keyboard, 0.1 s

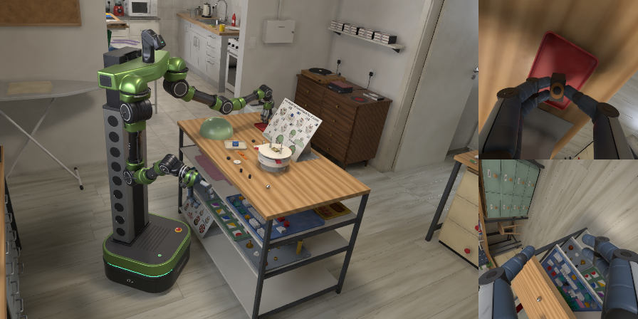R -75 1006 1481, 56 78 -30, -75 62 22, 72, tips 0 -45 145, 12 44 147, -12 44 147. L 284 1028 2594, -5 100 -4, 64 7 76, 15, tips 0 15 143, 12 -17 145, -12 -17 145. Base. Camera 1093, 4 47 88, 100 -9 0

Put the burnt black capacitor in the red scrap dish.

L> f8 x15
